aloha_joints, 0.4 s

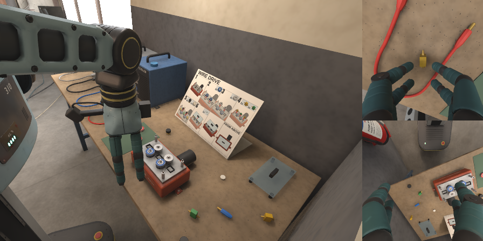R joints -19 147 40 116 -39 74 139, 379 -157 1151, 0 0 -100, 0 100 0, 112, tips 19 -66 131, 19 66 131, -19 66 131, -19 -66 131. L joints 72 103 -96 111 -95 66 -28, 317 493 877, 0 0 -100, 80 -60 0, 32, tips 19 24 131, 19 -24 131, -19 -24 131, -19 24 131. Torso joints 728. Base. Camera 388 -466 1456, 27 76 -58, 95 -29 6
[1.255, 1.791, -1.682, 1.941, -1.663, 1.156, -0.482, 0.28, 0.019, 0.024, 0.131, 0.019, -0.024, 0.131, -0.019, -0.024, 0.131, -0.019, 0.024, 0.131, -0.332, 2.559, 0.696, 2.033, -0.685, 1.290, 2.425, 1.00, 0.019, -0.066, 0.131, 0.019, 0.066, 0.131, -0.019, 0.066, 0.131, -0.019, -0.066, 0.131, 0.728, 0.000, 0.000, 0.000]

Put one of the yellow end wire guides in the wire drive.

[1.248, 1.783, -1.689, 1.938, -1.669, 1.143, -0.475, 0.29, 0.019, 0.024, 0.131, 0.019, -0.024, 0.131, -0.019, -0.024, 0.132, -0.019, 0.024, 0.131, -0.333, 2.559, 0.696, 2.033, -0.685, 1.290, 2.425, 1.00, 0.019, -0.066, 0.131, 0.019, 0.066, 0.131, -0.019, 0.066, 0.131, -0.019, -0.066, 0.131, 0.728, 0.000, 0.000, 0.000]
